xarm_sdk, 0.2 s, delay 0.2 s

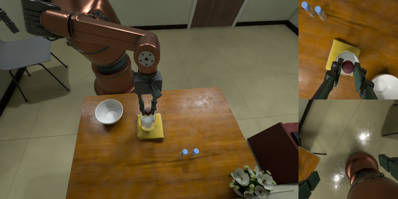R 504 80 390, 0 0 -100, 0 -100 0, 138. L 360 760 209, 14 13 -98, 71 -71 0, 28. Camera 586 941 739, -43 -33 -84, -63 77 1
right.set_servo_cartesian([504.2, 80.1, 390.4, -179.8, 0.1, 0.0])
right.set_gripper_position(850)
left.set_servo_cartesian([360.2, 759.6, 208.7, 179.8, -11.1, 44.9])
left.set_gripper_position(170)

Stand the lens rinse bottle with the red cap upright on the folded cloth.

right.set_servo_cartesian([504.5, 80.1, 390.5, -179.8, 0.0, 0.0])
left.set_servo_cartesian([350.2, 760.8, 175.5, 180.1, -11.0, 45.0])
left.set_gripper_position(0)
